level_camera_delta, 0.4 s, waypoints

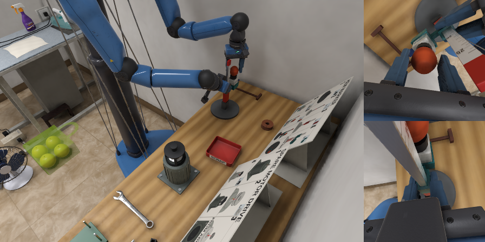R 161 709 879, 48 67 56, 76 0 -65, 21. L 199 640 924, -1 100 -2, -100 -1 -3, 49. Base. Camera 855, -6 72 69, 100 8 0

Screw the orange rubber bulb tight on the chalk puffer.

R500501500500500500479 L500500500500500500497 B500500500
